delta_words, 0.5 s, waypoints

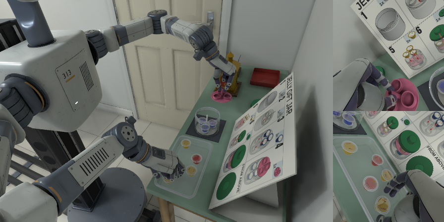R -41 554 383, 2 100 0, 100 -2 8, 43, tips 15 18 124, 23 76 125, 6 76 125, -10 40 66, -22 39 59. L 200 456 712, 0 100 0, -92 0 39, 0, tips 15 -36 124, 16 -54 125, 7 -45 63, -10 -42 56, -22 -42 51. Base. Camera 602, -5 61 79, 100 8 0

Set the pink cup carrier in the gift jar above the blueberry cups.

R right 0 close 1t500500500i500499500m500500500r500501499l500500500 L left 46 down 1 near 52 ccw 28 open 1t502486495i502512495m500500500r500500500l500500500 B500500500
